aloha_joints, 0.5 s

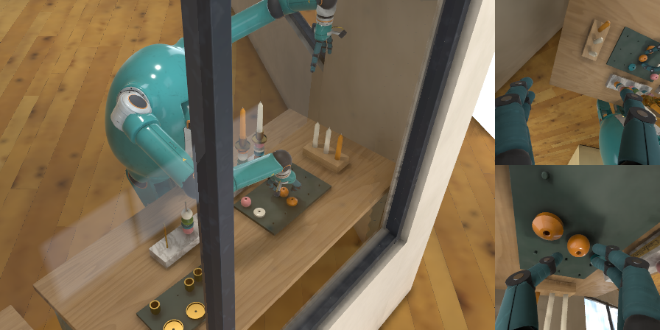R joints 73 35 -67 83 89 -66 -134, 474 8 57, -7 42 -91, -98 -18 0, 44, tips 0 -31 146, 12 30 147, -12 30 147. L joints 94 81 -52 89 -76 115 -56, 445 367 394, 0 0 -100, 0 -100 0, 126, tips 0 75 145, 12 -74 147, -12 -74 147. Torso joints 480. Base. Camera 963 -1331 1432, -32 67 -67, 90 44 1
[1.636, 1.412, -0.905, 1.551, -1.332, 2.008, -0.970, 1.00, 0.000, 0.075, 0.145, 0.012, -0.074, 0.147, -0.012, -0.074, 0.147, 1.270, 0.616, -1.170, 1.453, 1.552, -1.157, -2.333, 0.35, 0.000, -0.031, 0.146, 0.012, 0.030, 0.147, -0.012, 0.030, 0.147, 0.480, 0.000, 0.000, 0.000]

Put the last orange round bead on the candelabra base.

[1.636, 1.412, -0.905, 1.551, -1.332, 2.008, -0.970, 1.00, 0.000, 0.075, 0.145, 0.012, -0.074, 0.147, -0.012, -0.074, 0.147, 1.242, 0.597, -1.181, 1.423, 1.532, -1.132, -2.356, 0.35, 0.000, -0.031, 0.146, 0.012, 0.030, 0.147, -0.012, 0.029, 0.146, 0.480, 0.000, 0.000, 0.000]
